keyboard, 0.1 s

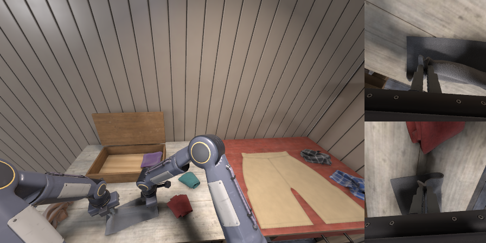R -151 717 293, 0 100 0, 31 0 -95, 6. L -348 708 247, 0 100 0, 91 0 41, 7. Base. Camera 795, 0 56 83, 100 0 0

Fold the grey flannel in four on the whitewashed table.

R> a3 f6 w6 q1 L> a2 f7 w5 x2
